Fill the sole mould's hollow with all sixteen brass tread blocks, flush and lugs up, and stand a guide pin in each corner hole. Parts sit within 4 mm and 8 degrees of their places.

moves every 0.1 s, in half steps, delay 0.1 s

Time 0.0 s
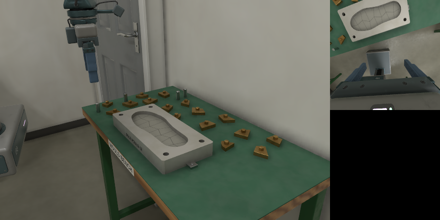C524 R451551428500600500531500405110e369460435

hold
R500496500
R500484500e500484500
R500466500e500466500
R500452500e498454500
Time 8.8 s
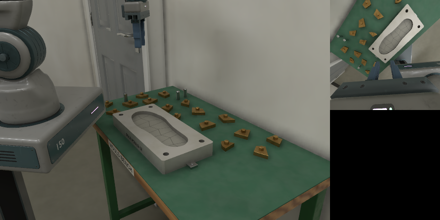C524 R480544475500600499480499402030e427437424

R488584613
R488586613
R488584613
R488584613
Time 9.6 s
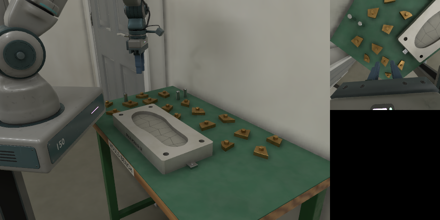C524 R474578522500600499480499402030e460461459

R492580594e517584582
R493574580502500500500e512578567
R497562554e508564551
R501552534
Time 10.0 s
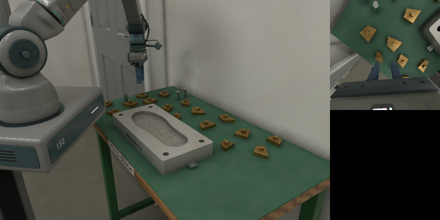C524 R472595542499600499480499402030e463478477

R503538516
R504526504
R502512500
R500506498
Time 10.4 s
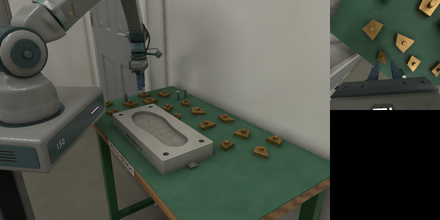C524 R472603547499600500480500402030e464485482

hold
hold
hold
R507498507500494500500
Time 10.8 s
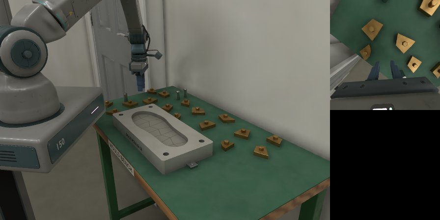C524 R472604547500600500481500402030e464486483

R515500517500484500500
R529500535500466500500
R538500547500454500500
R538500547500456498500
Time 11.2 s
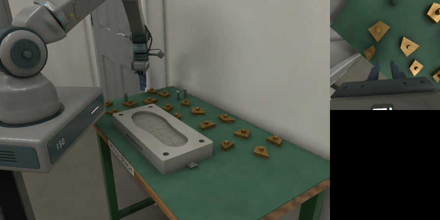C524 R475604550500600500493500400030e465489483

R529500537502466498500
R516500519502480500500
R507498507
R502500502
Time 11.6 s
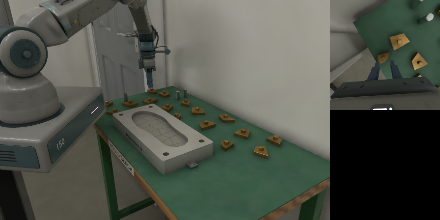C524 R481604558500600500518500402030e468497485

hold
hold
R500500498
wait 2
R504506502500502500500
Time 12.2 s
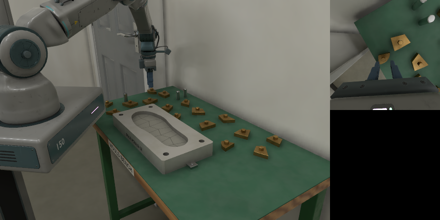C524 R481604558500600500518500402030e468497486

R505514506500504500500
R505522506500504500500
R504522504500504498500
R502518502
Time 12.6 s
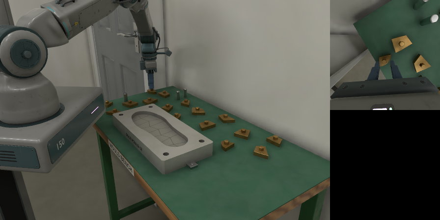C524 R482607559500600500516500401030e468500487

R500510500
R500504500
hold
R500500500500500500470
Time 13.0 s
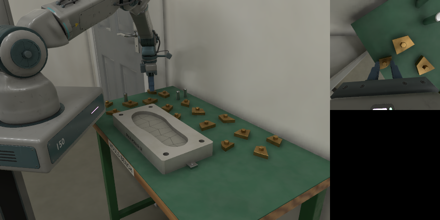C524 R482609559501600500515500401030e468501488

hold
hold
hold
hold
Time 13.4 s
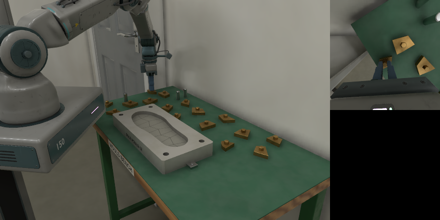C524 R482609560501600500515500401012e468502488

hold
R500486498
R501470492
R505440470500498500500e509448467
R509422443500494500500e515422445
R516426407500492500500e519408423
